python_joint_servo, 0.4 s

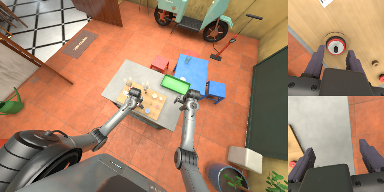R joints 21 -4 -11 74 3 -96 8, 548 -150 99, 0 0 -100, 0 -100 0, 94. L joints -2 3 -14 98 21 -96 39, 411 191 59, 0 0 -100, 71 -71 0, 47. Torso joints 501. Camera 210 25 868, 32 16 -93, 45 -90 0
right.servo_j([0.373, -0.068, -0.188, 1.298, 0.058, -1.677, 0.142])
right.gripper.move(0.094)
left.servo_j([-0.037, 0.046, -0.252, 1.712, 0.365, -1.672, 0.677])
left.gripper.move(0.047)
torso.move(0.501)

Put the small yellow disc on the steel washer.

left.servo_j([-0.019, 0.045, -0.291, 1.700, 0.373, -1.677, 0.707])
